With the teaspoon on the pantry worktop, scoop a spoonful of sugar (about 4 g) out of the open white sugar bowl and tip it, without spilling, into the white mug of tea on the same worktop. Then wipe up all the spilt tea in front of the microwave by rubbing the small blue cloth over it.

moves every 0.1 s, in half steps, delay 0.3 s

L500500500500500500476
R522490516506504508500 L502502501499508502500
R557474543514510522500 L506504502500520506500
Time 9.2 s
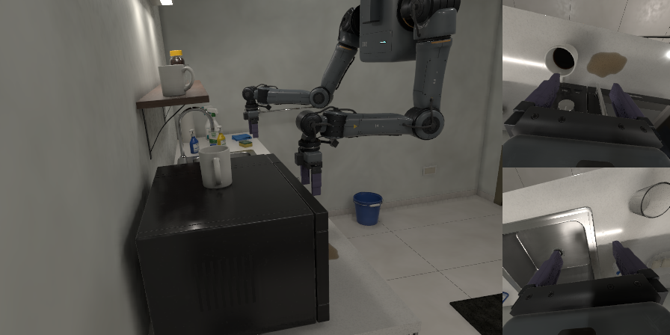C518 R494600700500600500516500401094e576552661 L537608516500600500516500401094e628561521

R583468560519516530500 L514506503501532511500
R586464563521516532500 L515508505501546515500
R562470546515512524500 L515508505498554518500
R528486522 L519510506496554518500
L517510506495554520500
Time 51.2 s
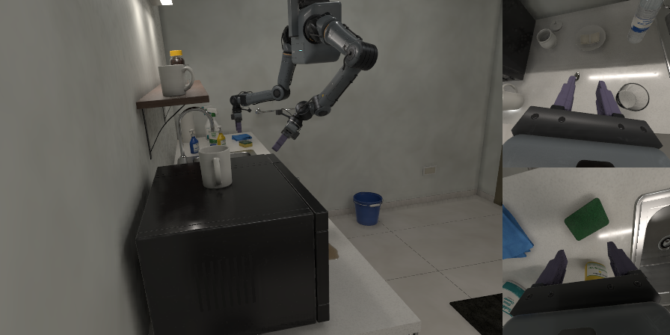C518 R468624866500600500515500401076e541557813 L516602633434570475497531595040e600508600

B491442499
B492446499
B492451500
B493457500
B494464499
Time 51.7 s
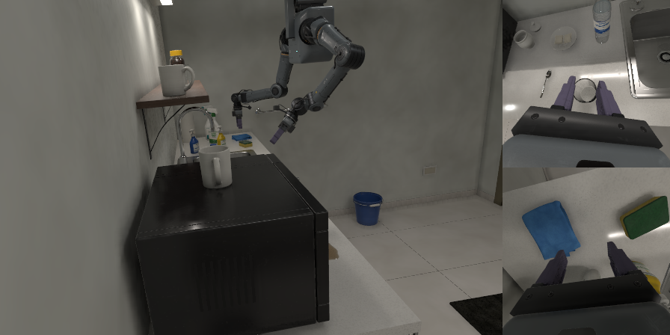C518 R468624900500600500515500401076e541557847 L515602667434570475497531595040e600508634

B496471499
B497478500
B498485500
B499492500
hold
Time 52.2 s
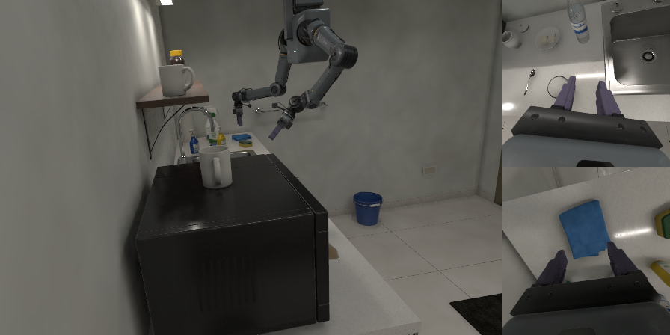C518 R468624920500600500515500401076e541557866 L515602687433570475497531595040e600508653

hold
hold
hold
R500502500
R499516496
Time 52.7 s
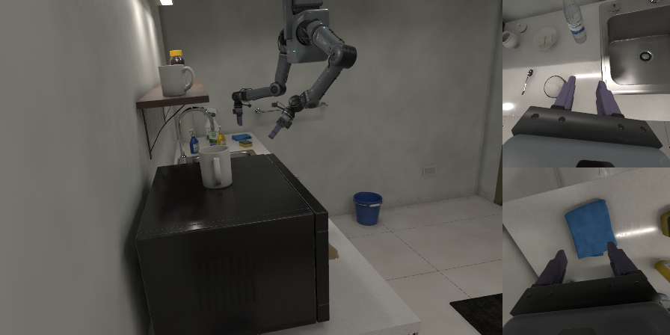C518 R468625921500600500515500401076e541557868 L515601688433570475497531595040e600508655

R498532493
R498550489
R496566486
R496572482
R495568484500498500500
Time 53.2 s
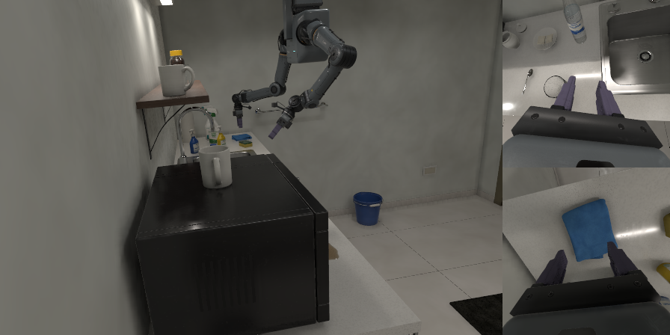C518 R468631919500600500515500401076e541557868 L515602688433570475497531595040e600508655

R496554488
R496538492
R497520495
hold
hold
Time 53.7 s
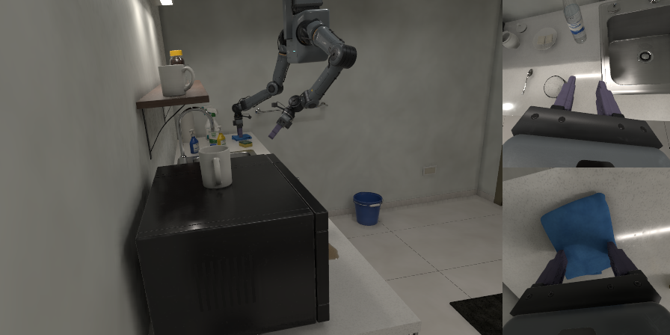C518 R467648916500600500516500401076e536555871 L515601688433570475497531595040e600508655

hold
hold
hold
R501504496
hold
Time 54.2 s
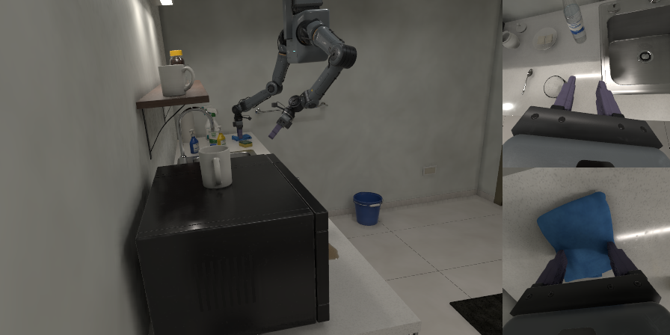C518 R467648915500600500516500401076e536555871 L515602688433570475497531595040e600508655

R501504496
R501506496500500500490
R503506497500500500490
R503506499500500500490
hold
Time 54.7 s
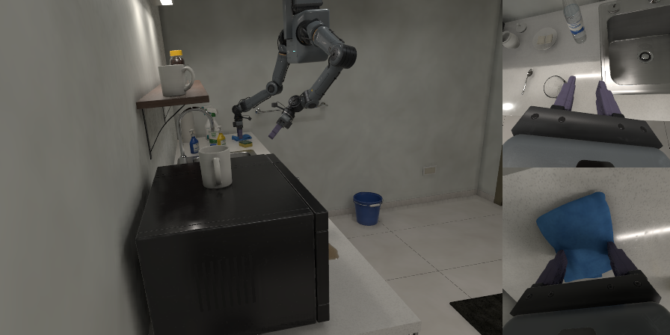C518 R467649915500600500516501401076e536555871 L515602688433570475497531595040e600508655

hold
R501506496498500499492
hold
R503506499
R503506497500500500490
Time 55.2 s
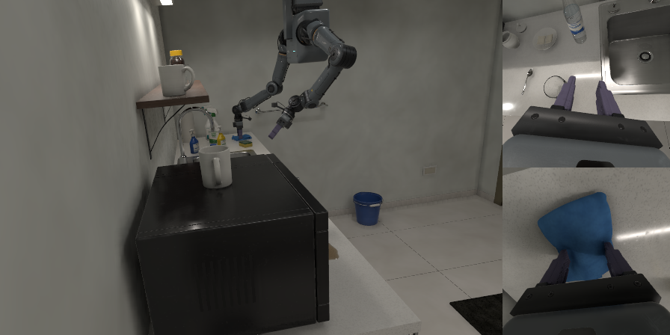C518 R467649915500600500516500401059e536555871 L515602688433570475497531595040e600508655

R503506499500500500490
R503508497500500500490
hold
R503506497
hold
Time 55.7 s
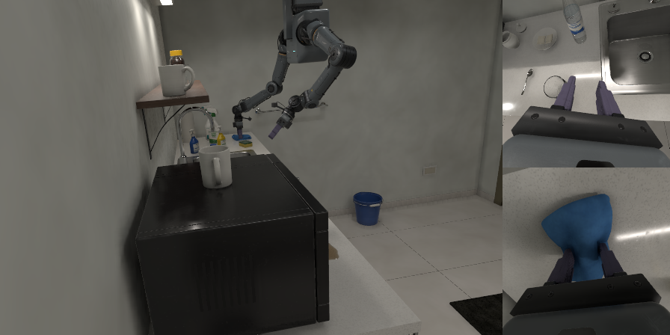C518 R467649915500600501516501401049e536555871 L515602688433570475497531595040e600508655

hold
hold
R503508497498500499490
R503508497498500499490
R503506497500500500490
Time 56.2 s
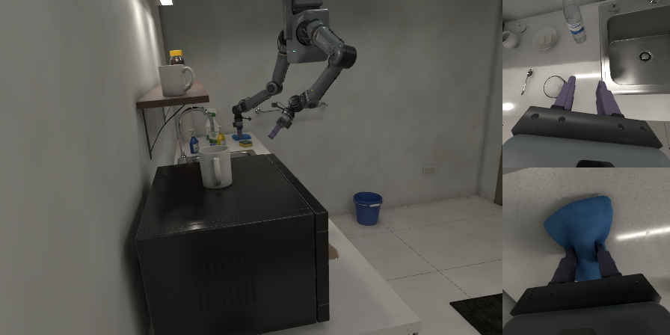C518 R467649915499600501516501401040e536555871 L515602688433570475497531595040e600508655

hold
hold
hold
hold
hold
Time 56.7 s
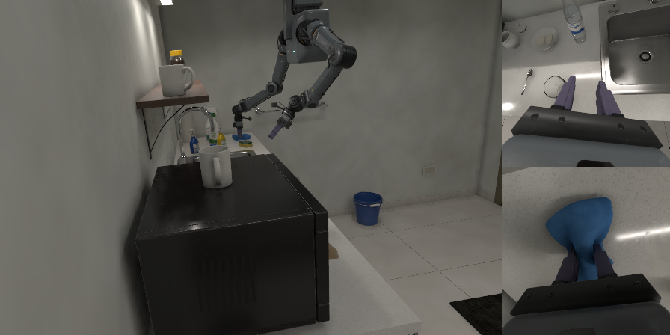C518 R467649915499600501516501401026e536555871 L515602688433570475497531595040e600508655

R503508497498500499490
R503508497498500499490
R503506497500500500490
R503506497500500500490
R503508497498500499490
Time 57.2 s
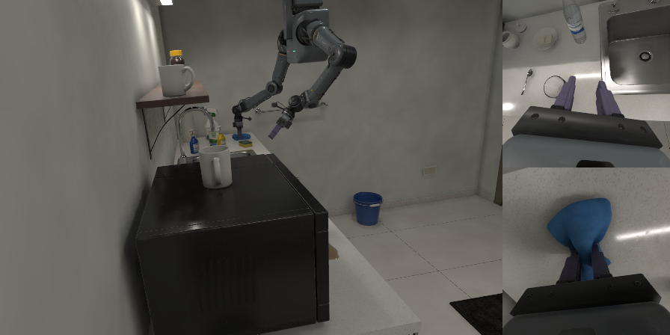C518 R467649915499600500516500401023e536555871 L515602688433570475497531595040e600508655

R503508497498500499490
R503508497500500500490
hold
R503504497
R503484497
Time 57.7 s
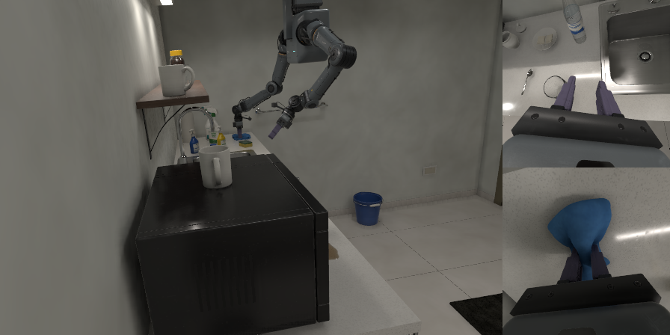C518 R466649915499600500516500401021e536555871 L515602688433570475497531595040e600508655

R503460497
R504430493
R506408481
R510414453
R514430429
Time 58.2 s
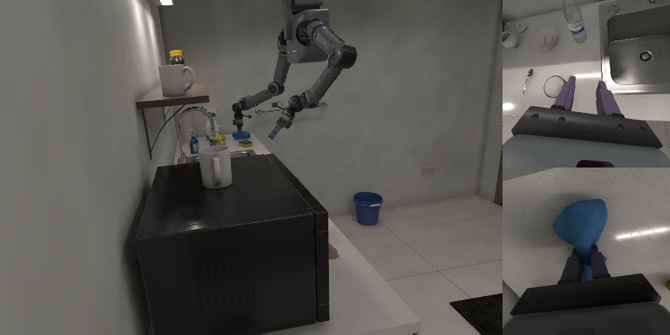C518 R467640914499600500516500401020e540557868 L515601688433570475497531595040e600508655

R517448411
R519462401
R519472394499502497500
R519478394
R518482396
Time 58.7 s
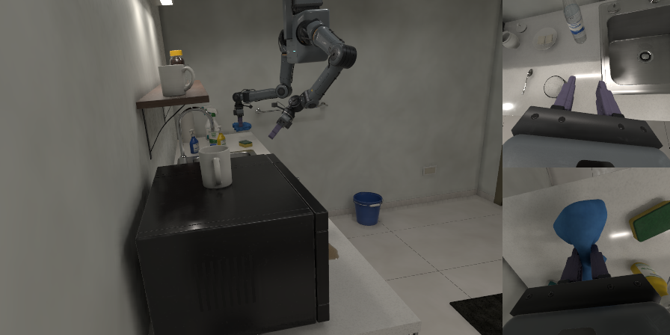C518 R472621892499600501516501401020e554561857 L515601688434570475497531595040e600508655

R520484397
R520484397
R520482397
R518482396
R519484394
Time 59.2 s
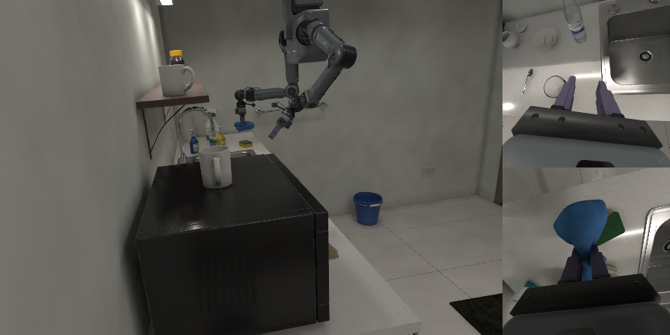C518 R477617866500600501516501401020e566561854 L515601688434570475497531595040e600508655

R520486397
R522486398
R520486397
R519486394
R518484396
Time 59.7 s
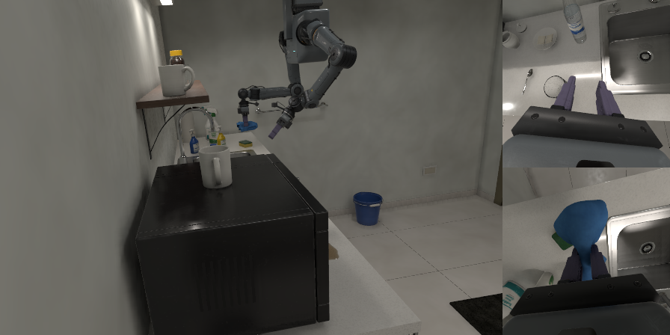C518 R483612837500600500515500401020e570560858 L515602688433570475497531595040e600508655

R518486403
R514488422
R510492444
R506496470
hold
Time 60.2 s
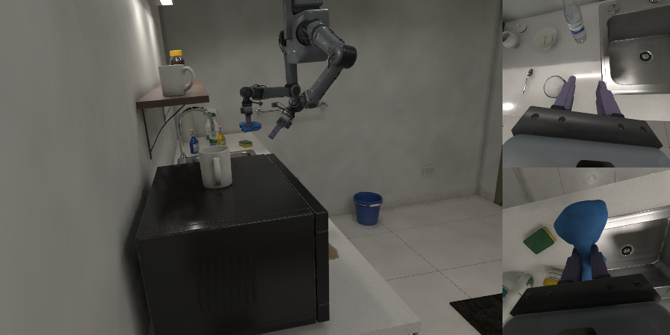C518 R488608811500600500516501401020e564561859 L515601688433570475497531595040e600508655

R500498500500502500500
hold
R499500502
hold
hold
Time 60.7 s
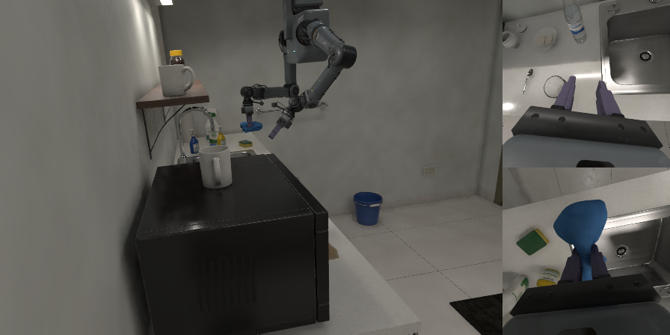C518 R489608807500600500515500401020e562561858 L515601688433570475497531595040e600508655

hold
hold
hold
hold
hold
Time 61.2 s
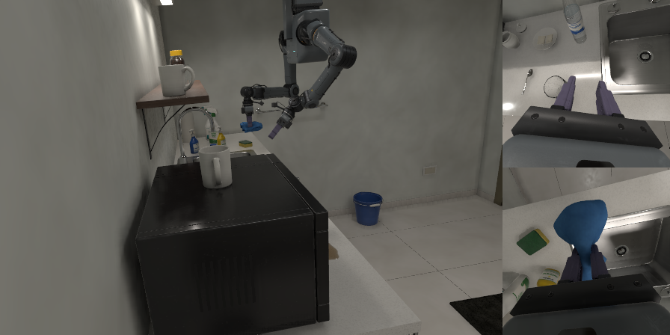C518 R489608807500600500515500401020e562561858 L515601688433570475497531595040e600508655

hold
B500501500
B500503500
B500507500
B499511500
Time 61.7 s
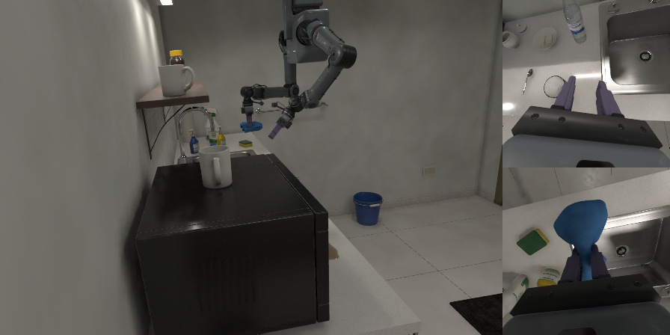C518 R489608807500600500515500401020e562561858 L515602688433570475497531595040e600508655

B499515500
B499519500
B499523500
B498526500
B498530500
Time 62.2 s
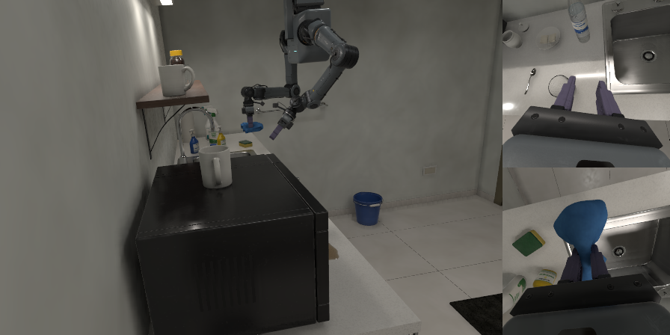C518 R490608799500600500515500401020e564561851 L517602680433570475497531595040e601508649

B498534500
B498537500
R501500498 B497540500
B497544500
B497547500
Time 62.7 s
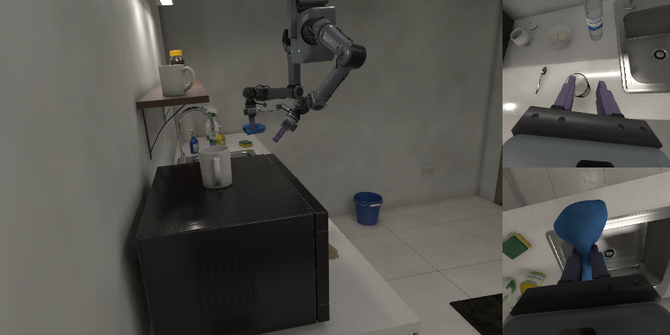C518 R494608783500600500515500401020e568561834 L520601664433570475497531595040e605508632

B497550500
B497553500
B496556500
B496558500
B496560500
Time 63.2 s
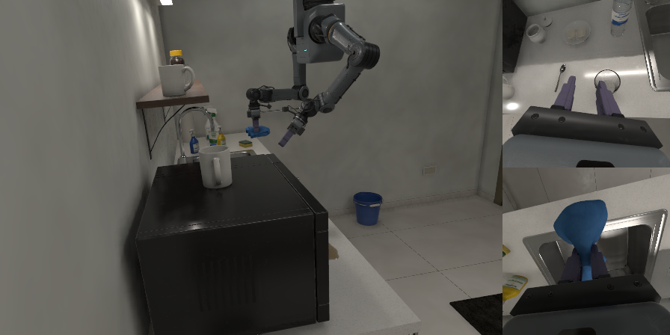C518 R499608758500600500515500401020e573561808 L526602639433570475497531595040e610508606

B496563500
B496565500
B496567500
B496569500
B496570499
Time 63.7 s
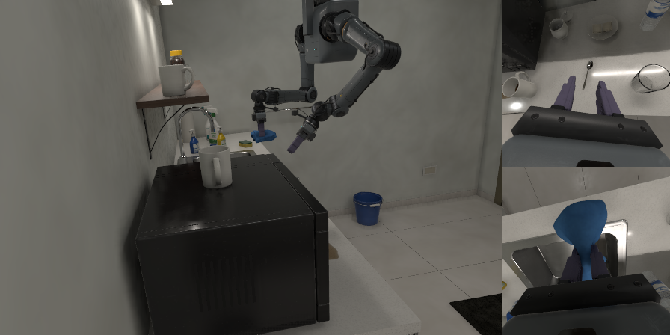C518 R507608724500600500515500401020e581561775 L533601605433570475497531595040e618508572

B496571499
B495572500
B495573500
B495574500
B496574500
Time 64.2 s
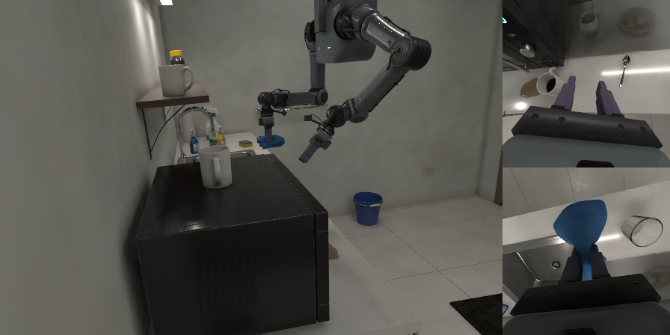C518 R516608682500600500515500401020e589561737 L542601563433570475497531595040e626508534

B496575500
B495575500
B495574500
B495573500
B495573500
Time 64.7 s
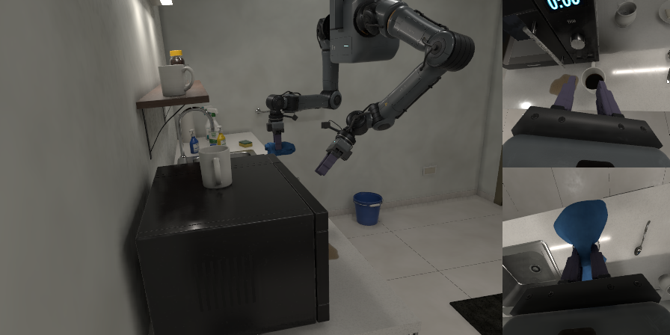C518 R523608645500600500515500401020e598561696 L550601526433570475497531595040e634508493

B496573500
B496572500
B496570500
B495569500
B495567500
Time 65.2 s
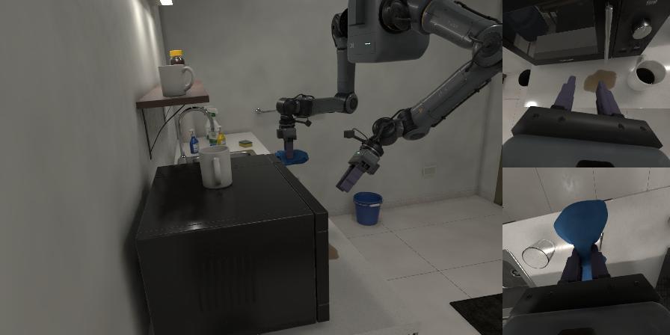C518 R532608606500600500515500401020e606561657 L558601487433570475498531595040e643508454

B496565500
B497563500
B496561500
B496559500
B496556500
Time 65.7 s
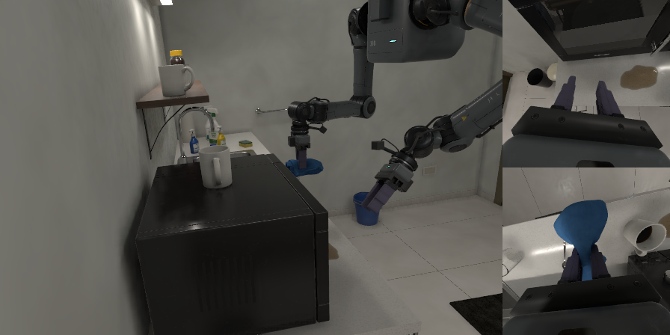C518 R540608570500600500515500401020e614561621 L566601451433570475498531595040e651508418

B497553500
B497550500
B497548500
B497545500
B498541500
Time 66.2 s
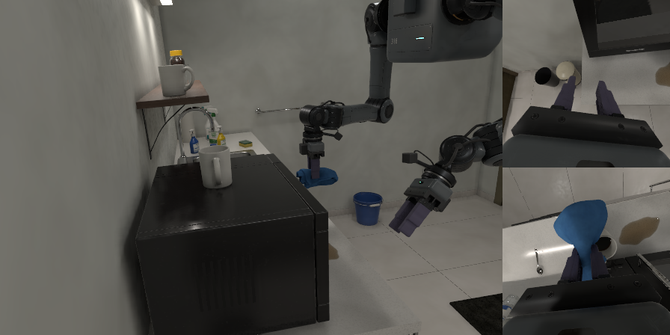C518 R546608540500600500515500401020e620561591 L573601421433570475498531595040e657508388

B498537499
B498534499
B498531500
B498527501
B498523500
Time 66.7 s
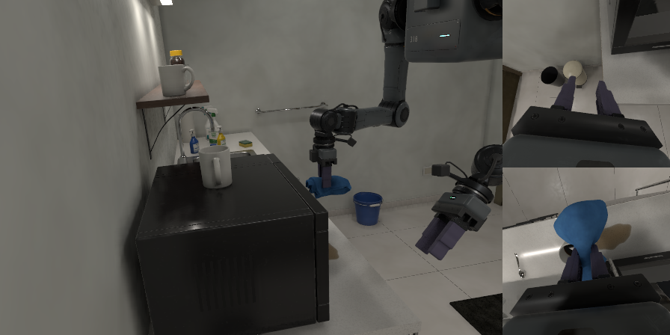C518 R551608518500600500515500401020e625561569 L577601399433570475498531595040e662508366

B499519500
B499515500
B499512500
B500508500
hold
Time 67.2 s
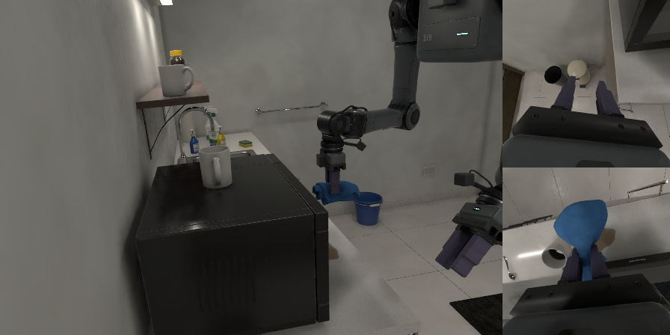C518 R554608506500600500515500401020e628561557 L580601387433570475498531595040e664508354

hold
hold
hold
hold
hold
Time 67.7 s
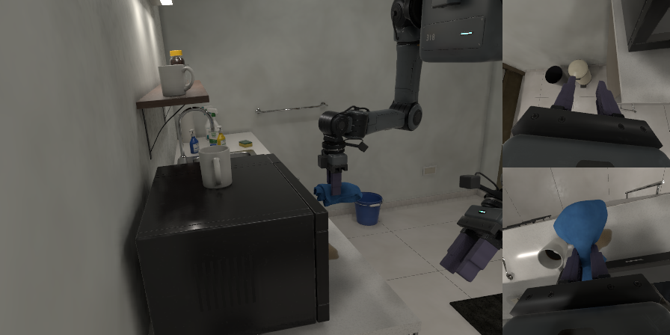C518 R554608505500600500515500401020e628561555 L580602386433570475498531595040e665508352

R491518503502500507500
R477538505503498516500
R465558511507498523500
R458572513507498530500
R453580516508496532500
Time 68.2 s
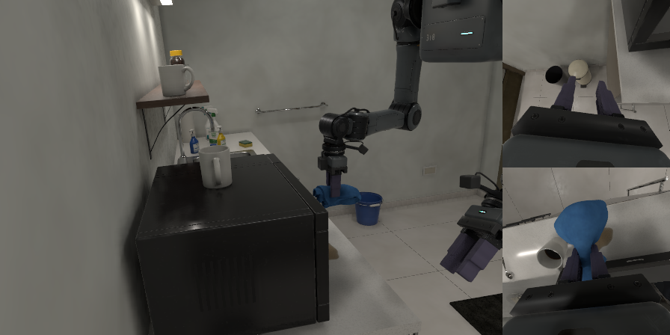C518 R551612505494600502515503401020e627561558 L580601385433570475498531595040e665508352

R455582514508496532500
R460576512507496530500
R470568509505496523500
R482560504504498514500
R491552501502500507500
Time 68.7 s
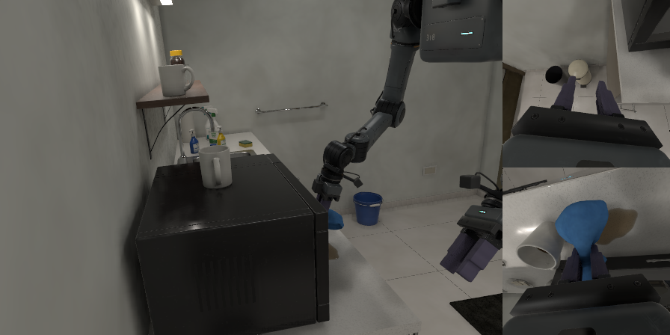C518 R540633509467594508516514402020e617559568 L580601385433570475498531595040e665508352

R496542501
R499530502
R501516503
R502506501502500501500
hold
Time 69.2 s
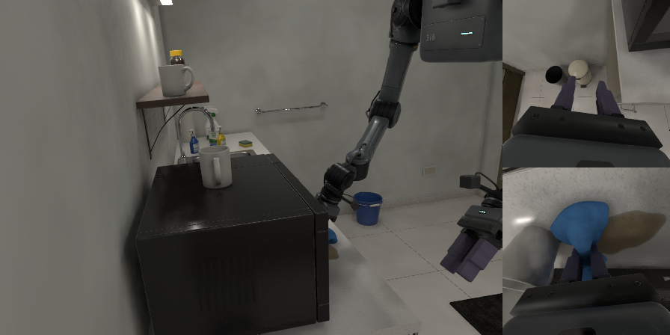C518 R537646509461592509516517403020e614559564 L580601385433570475498531595040e665508352

hold
R500500500
R501500498500500500500
R502504488494500500500
R504506476488500498500
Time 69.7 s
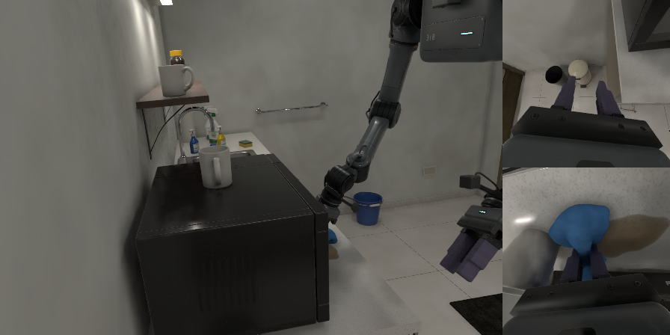C518 R537647509461591510516517403020e614559564 L580602385433570475498531595040e665508352

R506504462482500498500
R508504450480498497500
R510504444484498499500
R510504446488500498500
R512506447
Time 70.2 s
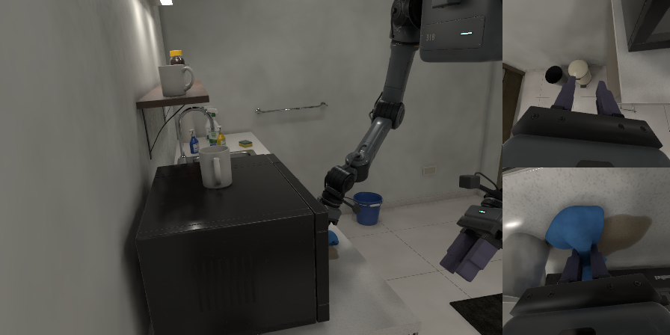C518 R538647502462592499516506401020e617560561 L580602386433570475498531595040e665508352

R510504446
R510504444
R510504446
R511504449
R511504449
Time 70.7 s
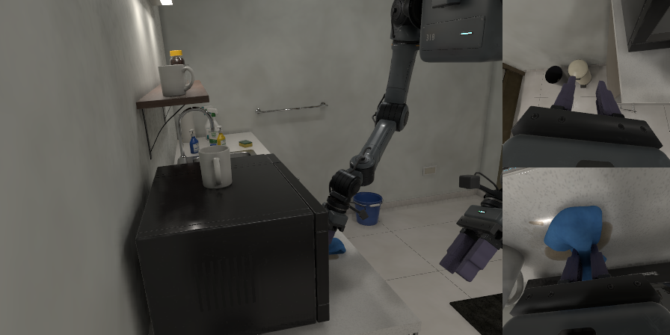C518 R540647489463593495516501401020e616560552 L580602386433570475498531595040e665508352

R507504448
R503504448
R488504466
R475504487
R474504514
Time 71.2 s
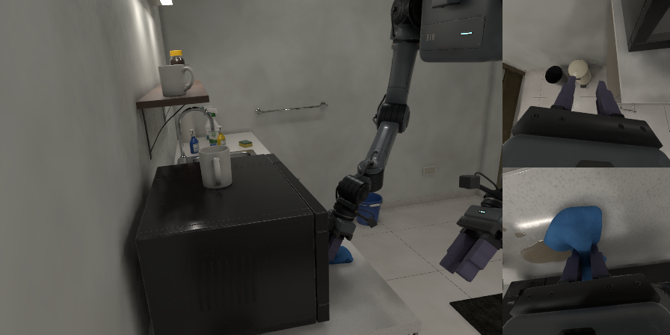C518 R542647476463593495516501401020e613559542 L580602386433570475498531595040e665508352

R479504537
R485504552
R488504555
R492506554
R493506552
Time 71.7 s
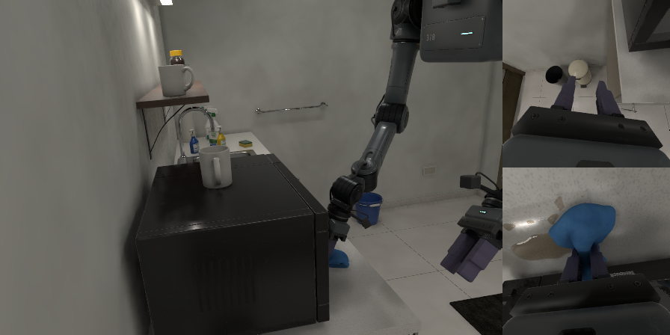C518 R536647481463593494516500401020e612560544 L580601385433570475498531595040e665508352

R492506556
R492506556
R492506556504500501500
R493508557508500501500
R493506559515500501500
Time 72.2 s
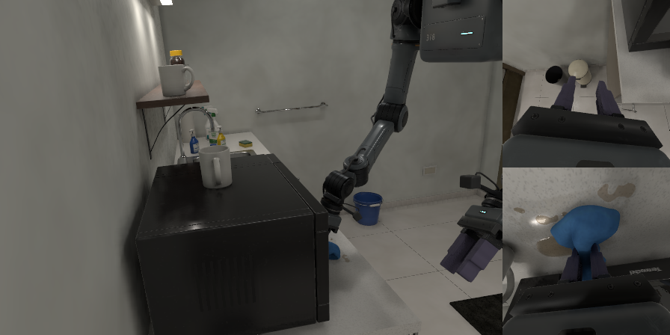C518 R534648493463593494516500401020e615560553 L580601385433570475498531595040e665508352

R493506559518502502500
R496506537
R501508511
R505508485496500499500
R508506465488500498500
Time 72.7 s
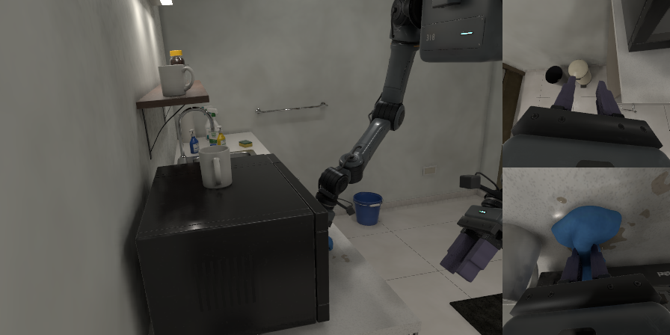C518 R532648504461592502516509402020e614560559 L580601385433570475498531595040e665508352

R511506449486500497500
R513506443490500499500
R512506445
R512506447
R512506447
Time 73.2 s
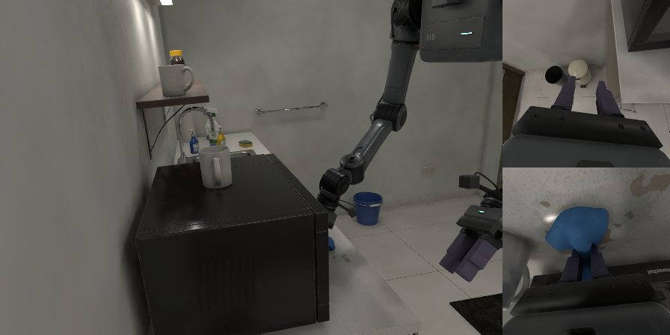C518 R534648496462592496516502401020e615560554 L580602386433570475498531595040e665508352

R512506445
R512504445
R512506447
R515506448
R520504454
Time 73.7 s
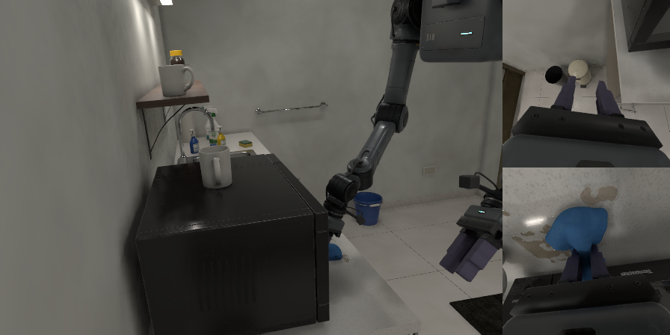C518 R536648483462592495516502401020e612560545 L580602386433570475498531595040e665508352

R533506471
R541506493
R533506520
R518506540499500497500
R505508553
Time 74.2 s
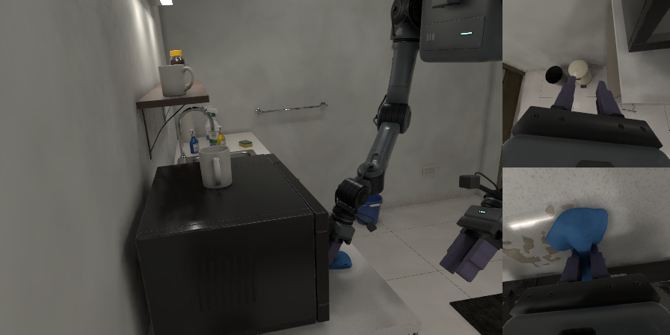C518 R542648474462592495516501401020e614559540 L580601385433570475498531595040e665508352

R498508556
R493508557
R493508559
R493508557
R493508557
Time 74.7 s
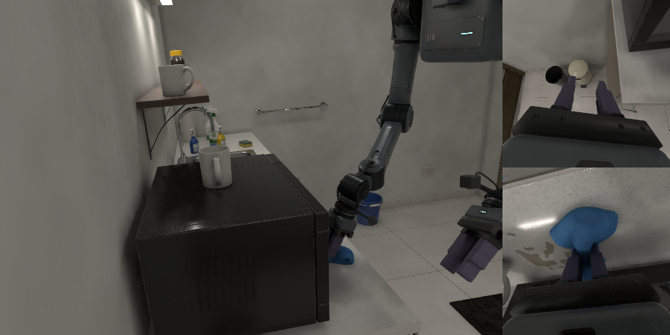C518 R543648485462592493516499401020e618561549 L580601385433570475498531595040e665508352

R493508559504500499500
R492508561506500500500
R493508559512500502500
R494508561518500502500
R495506564522500503500
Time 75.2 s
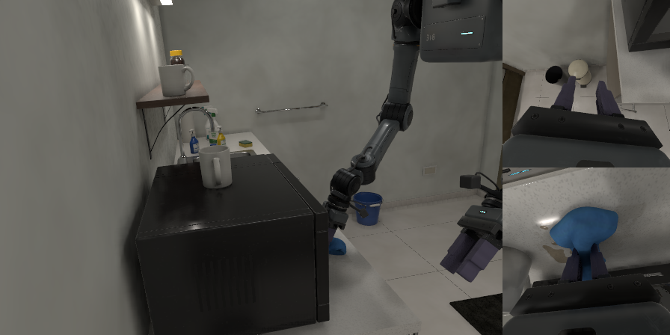C518 R541648498462592495517501401020e621561558 L580601385433570475498531595040e665508352

R500506557522502503500
R512508527511502499500
R520508496497500497500
R520508490494500498500
hold
